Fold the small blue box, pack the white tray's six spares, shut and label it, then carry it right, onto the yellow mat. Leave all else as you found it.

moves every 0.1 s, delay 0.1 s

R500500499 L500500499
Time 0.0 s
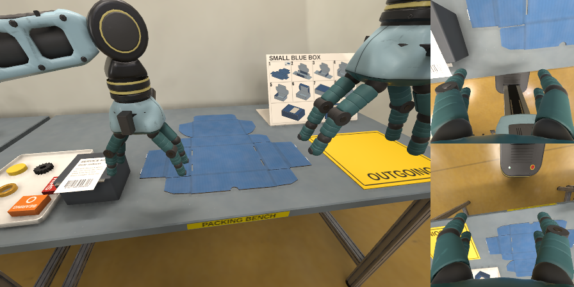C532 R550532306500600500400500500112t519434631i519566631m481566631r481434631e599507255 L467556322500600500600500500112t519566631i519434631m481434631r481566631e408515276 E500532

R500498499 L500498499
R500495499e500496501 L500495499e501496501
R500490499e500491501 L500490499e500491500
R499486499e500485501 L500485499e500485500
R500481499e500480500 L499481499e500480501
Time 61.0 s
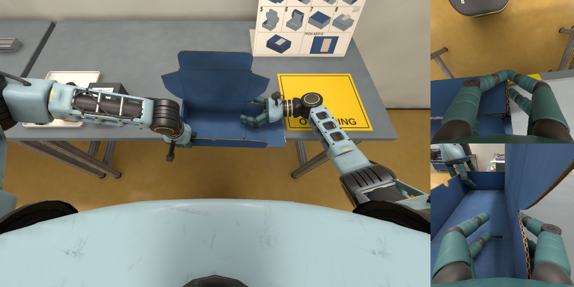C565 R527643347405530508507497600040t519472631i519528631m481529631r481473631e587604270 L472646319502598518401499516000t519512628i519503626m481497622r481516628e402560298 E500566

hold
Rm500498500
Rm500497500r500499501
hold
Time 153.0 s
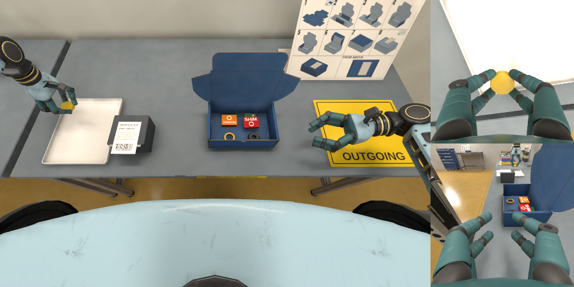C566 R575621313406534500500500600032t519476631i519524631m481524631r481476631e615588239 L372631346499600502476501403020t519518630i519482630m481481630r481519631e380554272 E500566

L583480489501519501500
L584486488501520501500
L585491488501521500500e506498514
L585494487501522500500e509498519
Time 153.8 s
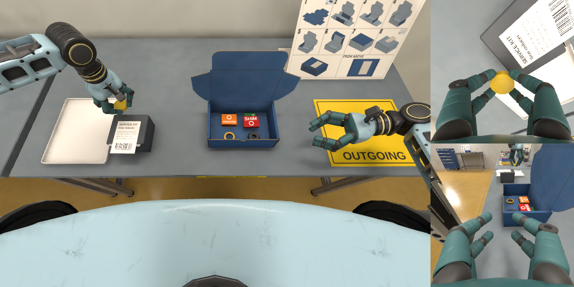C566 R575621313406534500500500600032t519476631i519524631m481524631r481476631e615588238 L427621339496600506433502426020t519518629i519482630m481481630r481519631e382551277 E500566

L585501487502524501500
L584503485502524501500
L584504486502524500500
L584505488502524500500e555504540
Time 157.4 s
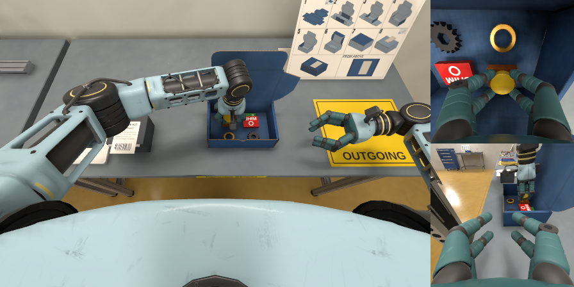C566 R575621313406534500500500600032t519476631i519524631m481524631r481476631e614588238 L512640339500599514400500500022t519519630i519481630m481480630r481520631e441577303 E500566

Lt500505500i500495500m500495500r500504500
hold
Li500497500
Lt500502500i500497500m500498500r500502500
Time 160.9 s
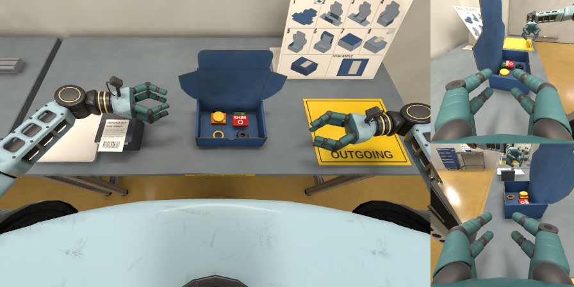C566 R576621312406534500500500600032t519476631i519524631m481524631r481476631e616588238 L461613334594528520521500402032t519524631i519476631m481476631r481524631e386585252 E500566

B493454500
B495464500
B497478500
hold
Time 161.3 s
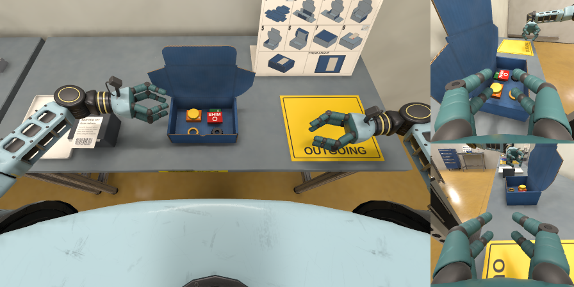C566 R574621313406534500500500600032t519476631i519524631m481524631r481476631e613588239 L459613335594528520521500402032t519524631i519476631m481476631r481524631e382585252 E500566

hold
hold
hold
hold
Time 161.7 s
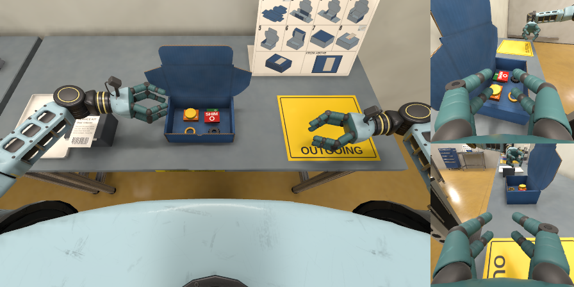C566 R575621313406535500500500600032t519476631i519524631m481524631r481476631e616588238 L460614335594528520521500402032t519524631i519476631m481476631r481524631e385585252 E500566

hold
hold
hold
R478500512500500501500 L478501501500498499500
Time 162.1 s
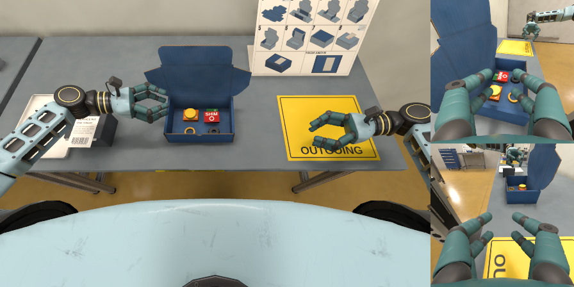C566 R575621313406534500500500600032t519476631i519524631m481524631r481476631e614588239 L460613335594528520521500402032t519524631i519476631m481476631r481524631e384585252 E500566

R458501525500500503500 L458501504501496498500
R441502534500500504500 L444502510501494496500
R434503536501500504500 L441502518502493495500
R431505533501500504500 L448501529502492495500
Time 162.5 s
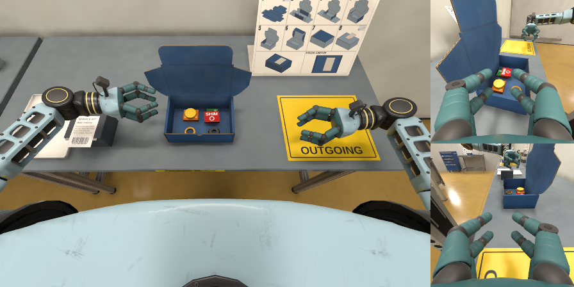C566 R564621319405532499499501600032t519476631i519524631m481524631r481476631e611592244 L449614336593526524525500403032t519524631i519476631m481476631r481524631e383584250 E500566

R430508529501501504500 L458499540502491495500
R430511524500501504500 L472498550502491495500
R430515519500501504500 L484497557502492495500
R432524513 L496497557502493496500
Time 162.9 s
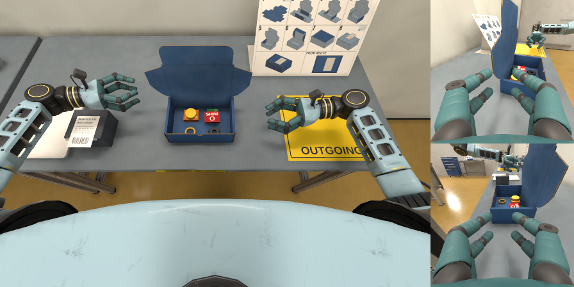C566 R541624330404527499499501600032t519476631i519524631m481524631r481476631e601600254 L434614348592520533534500406032t519524631i519476631m481476631r481524631e387588255 E500566

R438532508 L506496553501493496500e525504545
R456532503 L511496541501494498500
R476525500501501500500 L511496528501495499500
R491515499 L508497515
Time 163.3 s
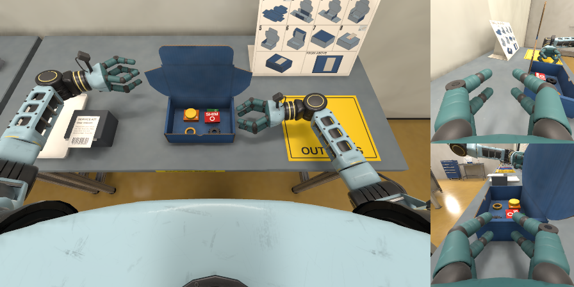C566 R521633333403524499499501600032t519476631i519524631m481524631r481476631e590606260 L434613366591514540540500408032t519524631i519476631m481476631r481524631e395590270 E500566

R497507498 L505498506500498500500
Rm500501501
hold
Rt499499500
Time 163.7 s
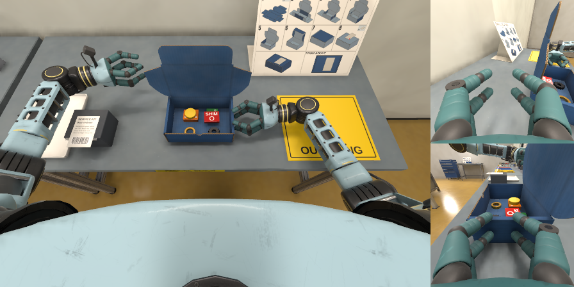C566 R518635334403523500500499600032t519477631i519525631m481524631r481477631e587607261 L435612371590514542543500410032t519524631i519476631m481476631r481524631e397590273 E500566

hold
Rt499499500
L499500500
Rm500502501
Rt499498500r500499501 L498500500
L499500500
hold
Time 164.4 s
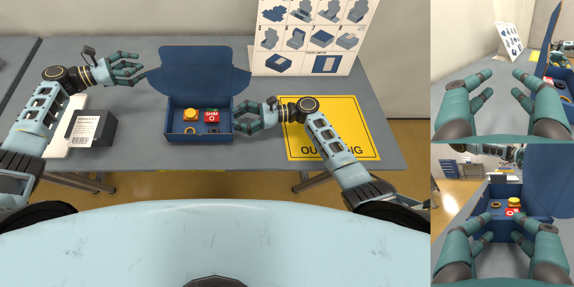C566 R519635334403524500500499600032t519476631i519524631m481523631r481476631e587607261 L435612371589514542543500410032t519524631i519476631m481476631r481524631e397590274 E500566

Rt498498500
hold
Ri500500499
Rm500503501 L507500499
L520500497
L527500490500501500500
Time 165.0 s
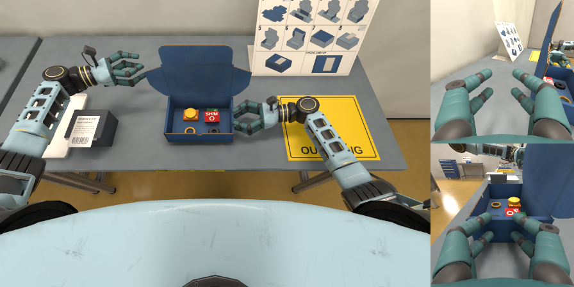C566 R519635334403524500500499600032t519476631i519524631m481523631r481476631e587607261 L436612371589514543543500410032t519524631i519476631m481476631r481524631e397590273 E500566

Rt498499501 L526500480500503500500
L520500471500505499500
Ri500500501 L513500465500508499500
L514500464500510499500
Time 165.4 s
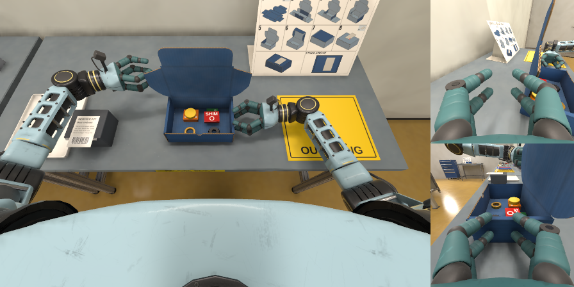C566 R519635334403524500500500600032t519476631i519524630m481524631r481476631e587607261 L444612364591514540540500408031t519523631i519476631m481476631r481524631e396592268 E500566

Rm500503501r500498500 L519499467500512500500
L528499474500512500500r500502500e498499497
Rt498498500m500503501 L534499484500511500500
L538500494500509500500r500503500
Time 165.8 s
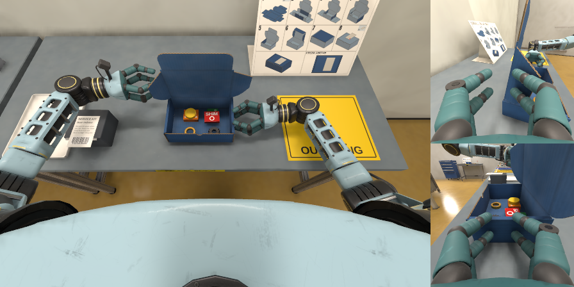C566 R519635334403523500500500600032t519476631i519524631m481524631r481476631e587607261 L452612354595514528528500404031t519523631i519476631m481476631r481522631e393593263 E500566

L540500504500506500500t499504500
L540501508500504500500
L534500508t499507502r500500501
Rm500504501 L522499504t500495501m500504500r500490500
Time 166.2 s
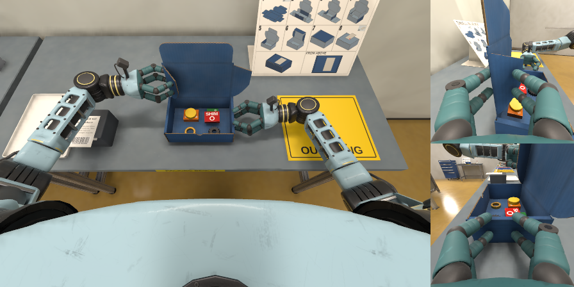C566 R519636334403523500500500600032t519476631i519524631m481524631r481476631e587607261 L464613354597513520521500402033t518525630i519476631m481476631r481525631e398594268 E500566

Rt498499501 L511500501t501501500r500493500
Rr500499501 Lm500504500r500502500
Lt500503500m500504500
Lm500504500
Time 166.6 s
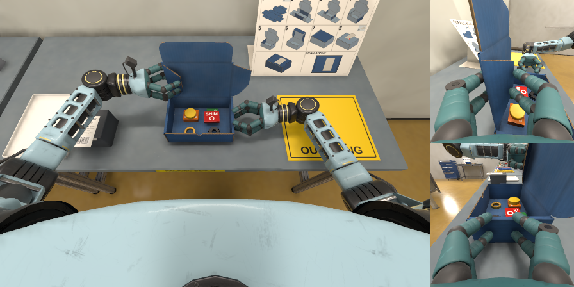C566 R519636334403523500500500600032t519476631i519524631m481524631r481476631e587607261 L468612355597514520520500402034t519526631i519476631m481480631r481521631e400595270 E500566

Lm500504500
Lt500497499i500504499m500503499r500494499
L500500500t500494499i500509498m500506498r500489498
Rt498498500r500499500 Lt500493498i500509498m500507497r500488497
Rm500503501 L500500500t500493499i500509498m500510497r500488497
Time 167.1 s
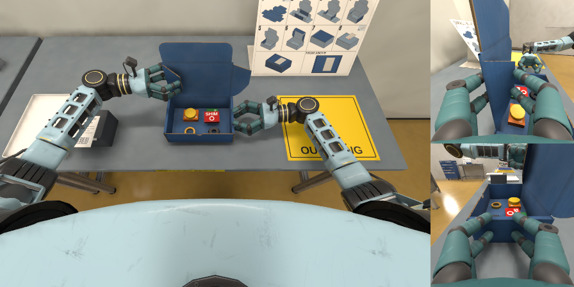C566 R519636334403523500500500600032t519476631i519524631m481524631r481476631e587607261 L468612355597514520521500402028t518524631i519479630m481483631r481521631e400595270 E500566

Lt500494499i500509498m500511497r500489497
Lt500494499i500508498m500512497r500489497
Ri500500499 Lt500494499i500507498m500511497r500490497
Rr500500501 Lt500495499i500506499m500510497
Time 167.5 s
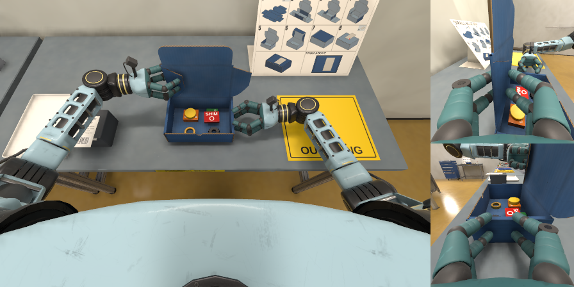C566 R518635334403523500500500600032t519476631i519524631m481524631r481475631e587607261 L468612355597514520521500402011t518516629i519489628m481489629r481512629e400595269 E500566

Lt500496499r500492497
Li500504499m500510496
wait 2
Lt500498500i500502499m500505498r500496499
Ri500500501r500501500 Lt500499500i500500501m500499500r500500499
Lt500502500i500498500m500498500r500502500
Lt500504500i500496500m500496500r500504500
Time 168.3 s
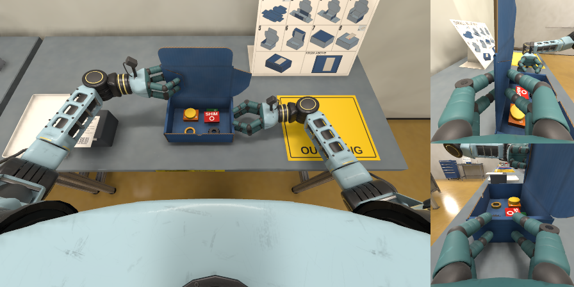C566 R519636334403524500500500600032t519476631i519524631m481524631r481475631e587607261 L468612355597514520521500402007t518514630i519491629m481490630r481511629e400595269 E500566

Lt500509501i500489501m500489501r500509501
Lt500510501i500486502m500487501r500511502
Lt500509501i500488502m500491501r500512502
Lt500504500i500494501r500510501
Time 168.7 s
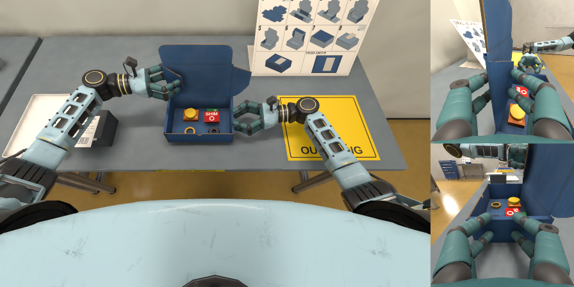C566 R519636334403523500500500600032t519476631i519524631m481524631r481476631e587607261 L468612355597514520521500402025t518523630i519482630m481480631r481519630e400595270 E500566

L487500496500499500500t500501500
L464500489500498500500t500498500i500504499m500504499r500496499
L446504481500501503500t500494499i500509498m500509498r500488498
L440510473499507508500r500488498e474481485
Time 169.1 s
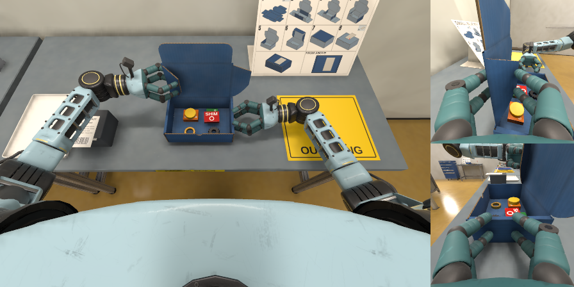C566 R518636334403523500500500600032t519476631i519524631m481524631r481475631e587607261 L464612354597514521522500402034t518527631i519476631m481477631r481527631e397595267 E500566

L451519464498513515500t500495499i500508498m500508498r500490498e474477489
L470530454497516523500t500502501i500494501m500493501r500505501
R505494500500501499500r500502500 L494540455497515525500i500492502
R517473503500505500500 L516549468498512521500
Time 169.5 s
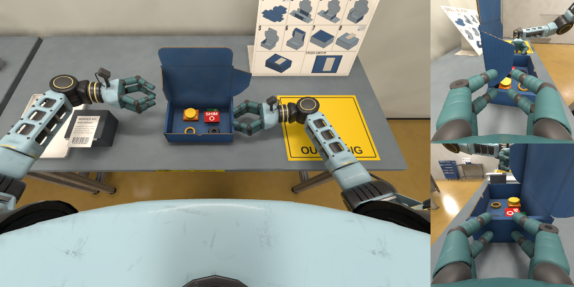C566 R519635334403523500500500600032t519476631i519524631m481524631r481475631e587607261 L448618343595528511511501401021t518521630i519484629m481484629r481517629e389588262 E500566

R534457511501510502500m500502500r500501500 L524546482498508514500
R551454520501514503500t501500500m500499499r500499500 L520535492
R554459534501517504500t502501500m500498499e520487500 L511522495
R546463549502518505500
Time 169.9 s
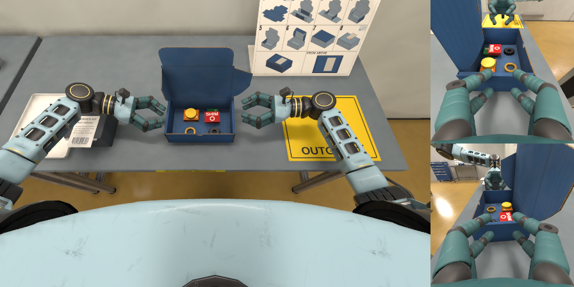C566 R528625337403523510510500600034t517475631i519524631m481526632r481477631e594605257 L453633334589546500500500400031t518524631i519477631m481476631r481523631e390589261 E500566

R530469562502519505500 L502508498
R514478571501519505500m500499500
R501487566501517504500
R493493551501514503500 Lt499501501i500500501
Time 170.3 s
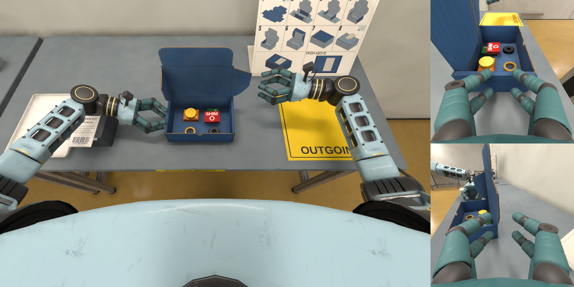C565 R540614357406517530530499595033t519475631i519524631m481525631r481476631e594602265 L454635335589546500500501400031t519523630i519476630m481476631r481524631e390590262 E500566

R492497532501510502500 Lt499501501
R494499516
Lt499501501
hold
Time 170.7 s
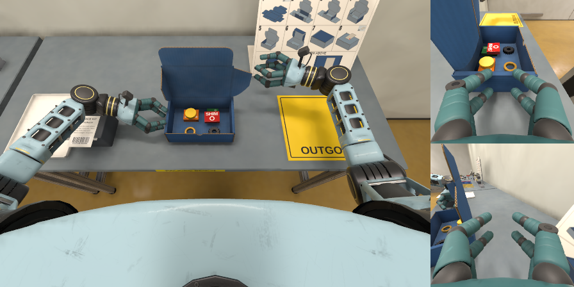C566 R538612371410514541541500591033t519475631i519524631m481524631r481476631e589602272 L454635335589545500500501400031t519524631i519476631m481476631r481524631e391590262 E500566

R500500501 Li500499501
hold
R498500500
R488500499499500500500
R477500495 Lt498502501
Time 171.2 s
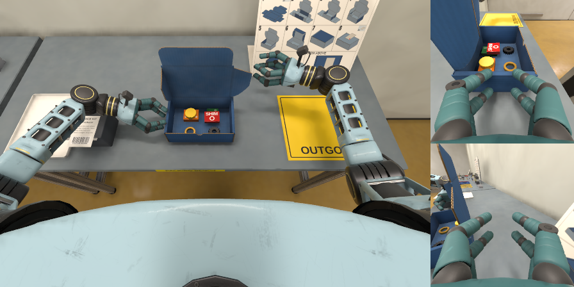C566 R537612371410514542542499591033t519475631i519524631m481524631r481476631e588602272 L454634335589545500500501400031t519524631i519476631m481476631r481524631e391590262 E500566

R474500487499498500500
R477500477500497500500
R484501468500494501500 Li500499501
R488500463500492501500
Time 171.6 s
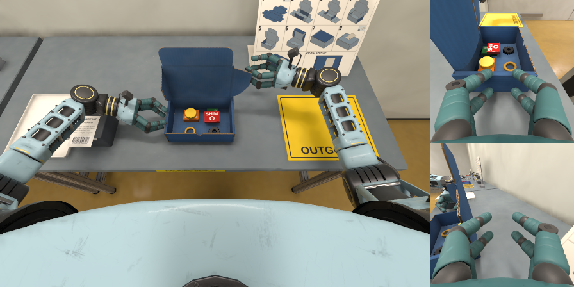C566 R530612368410515541541500591033t519475631i519524631m481524631r481476631e587604269 L454634335589545500500500400031t519524631i519477631m481476631r481524631e391590262 E500566

R484500465500489501500e508502486 Li500498501
R477499470500488500500e503501494 Lt498502501i500498502
R469500480500488500500e495501504
R464500489500489500500r500498500e488501512
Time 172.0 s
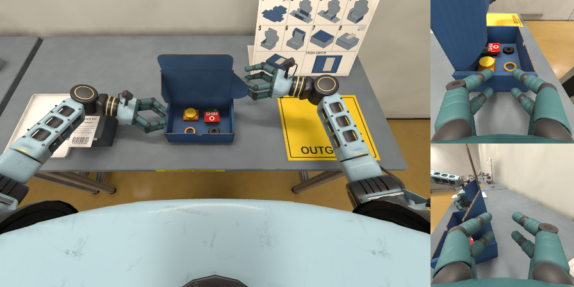C566 R524612356406514531531500595032t519476631i519524631m481524631r481478631e589605264 L454634335589545500500500400031t519524631i519477631m481476631r481524631e391590262 E500566

R460500500500492500500t500499500
R459500507500495500500t500496501r500496501 Li500497501
R461502508t499492502r500497501
R468501506t499500502i500494500m500495500r500504501
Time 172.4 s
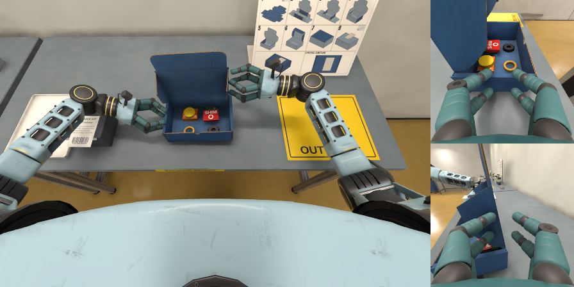C565 R512612354403513521521500598028t519481630i519524631m481524631r481476631e584606269 L453635334589546500500500400032t518524631i519476632m481476631r481524631e390590262 E500566

R481500502r500505500
R491499501t500499500i500494500m500495500r500506500
Rt500497500i500500499m500495500r500506500
Rm500495500r500501500 Li500497500
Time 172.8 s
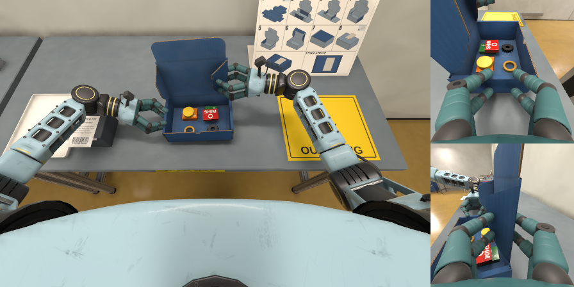C566 R505612355403514520520500598025t518479631i519520632m481520631r481479631e581606271 L454635334589546500500500400032t518525632i519476632m481476631r481524631e390590262 E500566

Rt500506499i500493498m500496499r500505498
Rt500510498i500488497m500491497r500510496 Lt499501500
Rt500511497i500485495m500488495r500514495
Ri500488496m500488495r500511496 L498502499
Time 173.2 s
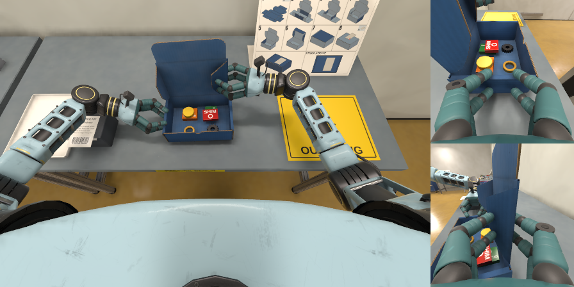C566 R505612355403514520521500598020t518481631i519517630m481517631r481483630e581606271 L454635334589546500500500400032t518524631i519476631m481476631r481524631e390590262 E500566

Rt500506498i500491497m500489496r500508498 L491483504501498498500
Rt500505499 L483461511501495495500
Rt500505499 L477446524502493491500t499500500i500499500
Ri500496499r500505498 L477443534501491488500t501499500i500501500
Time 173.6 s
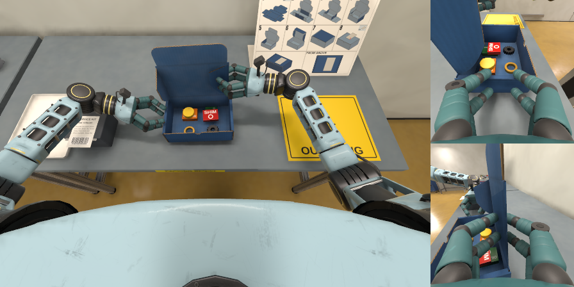C566 R505612355403514520521500598005t518487629i519508628m481510628r481491629e581606270 L452630335590544502502500400035t518525632i519474631m481476631r481524631e389588260 E500566

L481445545502490486500
L486448551501490487500t501504500i500497500m500495501r500505501e512495531
Rt500503499i500496499m500494498r500504499 L495446550500495502500
Ri500497499r500503499 L502444545498500519500m500496500
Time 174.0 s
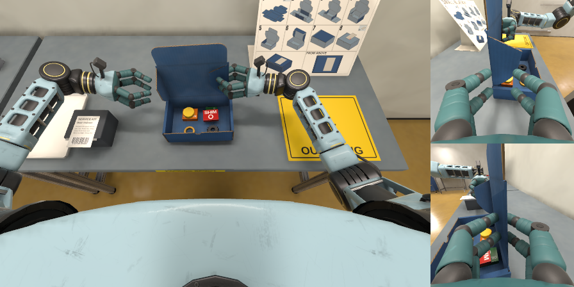C566 R505612355403514521521500598004t518488629i519508628m481510629r481491629e581606270 L445612349594531512513500401035t518525632i519474631m481475631r481525631e390586266 E500566

Rt500502499m500495498r500502499 L510442538497504535500r500502500
Ri500498500m500496499r500501500 L516444532496505543500
Rt500501500i500499500m500497499 L529450526499503547500
L542457521503501547500
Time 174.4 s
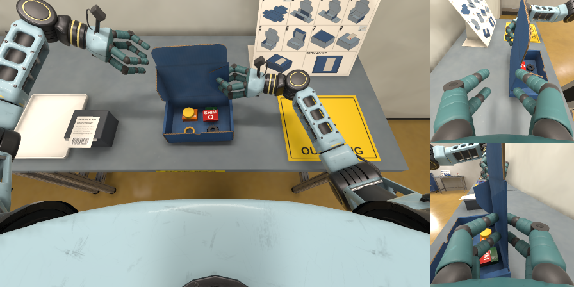C566 R505613355403514520521500598005t518487629i519509629m481511629r481490629e581606270 L447595363581558507509500400041t519529632i519472631m481471631r481528631e394574283 E500566

L558466515507499545500
Ri500499500m500498500r500499500 L569475509510499542500
Rt500500499i500501500m500501500r500498500 L574486502511499540500
Rt500499500i500502501m500501501r500497501 L572495496510499538500
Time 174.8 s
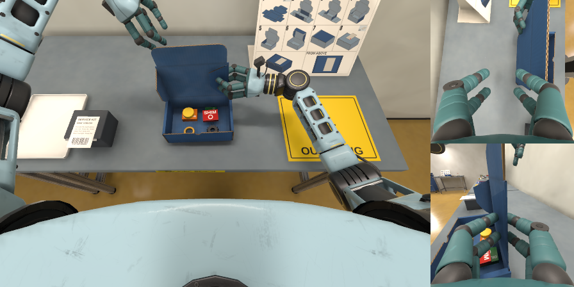C566 R505613355403514520521500598006t518487630i519509629m481511629r481490629e581606270 L463583370541591510506508400041t519529632i519472631m481471631r481529631e408559299 E500566

Ri500503501m500502501 L558500493509499531500
Rt500502500i500497499m500495498r500503499 L541502492507500522500e544483513
Rt500505498i500491496m500489495r500508496 L522503494504500512500
Ri500490495r500509496 L509502496
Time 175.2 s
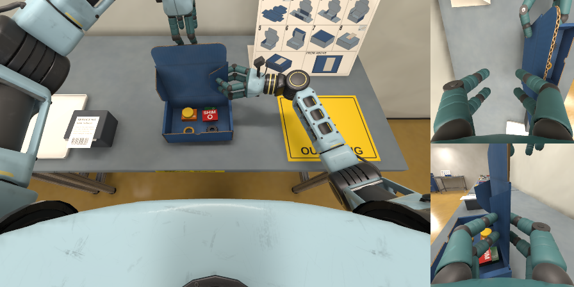C566 R504613355403514520521500598010t518486630i519512630m481514631r481488630e580606270 L482582369505598519502519402041t519529632i519471631m481471631r481529631e426551307 E500566

Rt500506499i500492497m500491497
Ri500495498m500494498r500506498
Rt500505499m500493498r500507498 L500500498
Rt500502499i500496499m500497499r500504499
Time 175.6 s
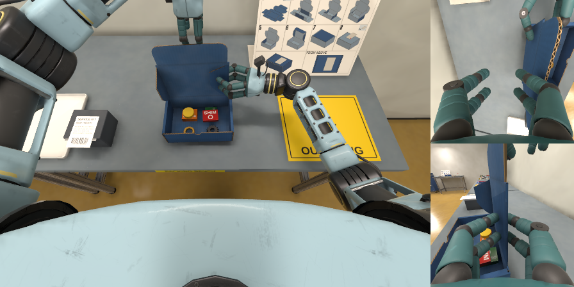C566 R505612355403514520521500598004t518488630i519509629m481510629r481491628e581606270 L485583369500598521501521402041t519529632i519471631m481471631r481529631e429549308 E500566

Rt500500499i500499500m500499500r500501500
Rt500499500i500500501m500501500r500499500
R498499498i500501501m500501501r500498501 L499500497
Rt500499501i500502501m500501501
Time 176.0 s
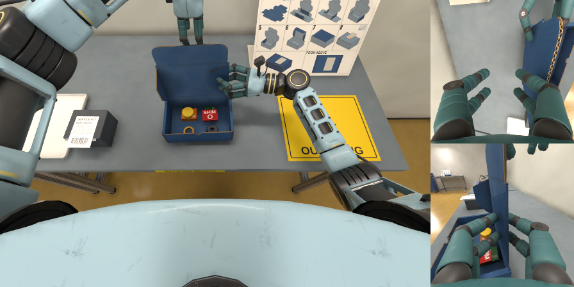C566 R505612355403514520521500598007t518487630i519510630m481513630r481490629e581606270 L485583368500598521500521402041t519529632i519471631m481471631r481529631e429549308 E500566

Rr500498501
Rt501499501i500501500r500498501
Rm500500499
Rt500499500r500498500
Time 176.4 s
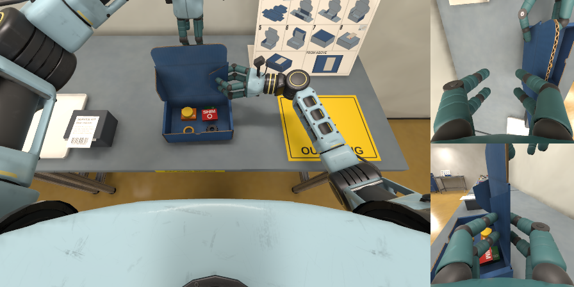C566 R504612355403514520521500598011t518486631i519513631m481515631r481488630e581606270 L485583368500598521501521402041t519529632i519471631m481471631r481529631e429550308 E500566

Rr500498500
Ri500501500 L500499498
Rt500501500i500499499m500496499r500501500
Rt500504499i500493497m500491497r500506498
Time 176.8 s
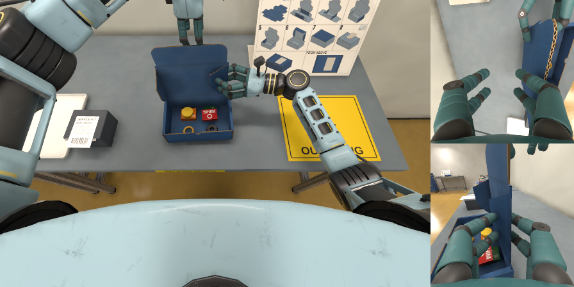C566 R504612354403514520521500598013t518485631i519514631m481516631r481486630e581606270 L485583368500598521501521402041t519529632i519471631m481471631r481529631e429550308 E500566

Rt500506498i500488495m500487495r500510496 L499499497
R500501500i500491497m500489496r500507497 L495497489500499500500
R501504502t500503499i500497499m500496499r500503499 L491494480500497500500
R501504502t500501499i500501500m500499500r500501500 L490495472500496500500
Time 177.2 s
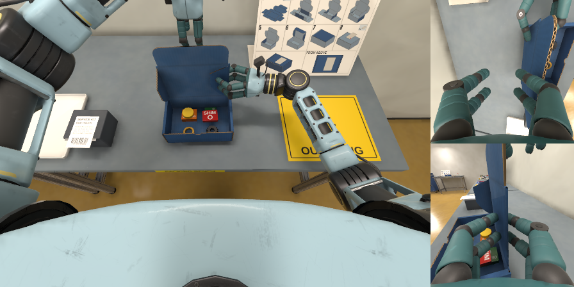C566 R504613355403514520521500598005t518487630i519508629m481511629r481491629e580606270 L484582366500598521501521402041t519529632i519471631m481471631r481529631e428550308 E500566

Rt500501500i500502501m500500501r500499501 L492498468500496500500
Rt501501500i500503502m500501501 L496505467499497500500
Ri500502501r500498501 L500512468498498500500r500501500e487506496
L501520474496499501500t500502500e488500496
